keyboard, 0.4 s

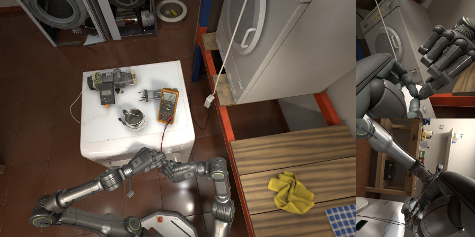R -51 918 145, -69 46 56, -69 -20 -69, 0, tips 19 47 147, 19 67 149, 8 54 75, -12 51 67, -26 49 60. L -65 932 165, 67 72 20, -50 63 -59, 0, tips 18 -44 129, 23 -65 130, 8 -53 75, -12 -51 67, -26 -50 61. Camera 965, 1 93 38, 100 -1 0

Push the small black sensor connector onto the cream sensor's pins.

L> d1 r1 s2 k4 e1 j3 thumb 0 -1 -1 index 1 1 -1
